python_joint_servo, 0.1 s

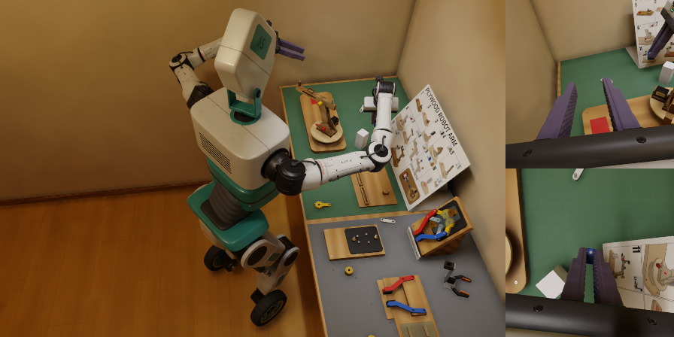R joints 80 22 -72 63 -106 79 -4, 656 -121 106, 27 20 -94, 68 -74 4, 11. L joints 49 72 -33 108 -82 46 -16, 578 261 282, 69 -59 -42, -65 -76 0, 40. Torso joints 311. Base. Camera -522 -830 1407, 37 51 -77, 77 -64 -5
right.servo_j([1.401, 0.389, -1.252, 1.105, -1.844, 1.381, -0.078])
right.gripper.move(0.011)
left.servo_j([0.848, 1.253, -0.581, 1.880, -1.425, 0.799, -0.279])
left.gripper.move(0.040)
torso.move(0.311)
base.move(0.000, 0.000, 0.000)

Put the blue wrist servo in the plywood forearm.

right.servo_j([1.496, 0.244, -1.263, 0.954, -1.813, 1.456, -0.243])
right.gripper.move(0.000)
left.servo_j([0.848, 1.254, -0.581, 1.881, -1.424, 0.799, -0.279])
